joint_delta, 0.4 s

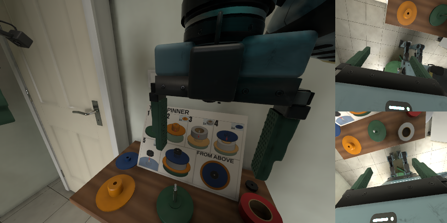R joints 154 1 -65 85 -60 115 -83, 362 40 333, 0 0 -100, 0 -100 0, 110. L joints 60 134 10 107 143 -109 20, 282 408 360, 0 0 -100, 0 -100 0, 110. Torso joints 289. Base. Head 23 20. Camera 234 37 430, 86 37 -34, 39 -92 0

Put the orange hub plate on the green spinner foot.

R500500500500500500499500 L499500500500500500500500 B514555511
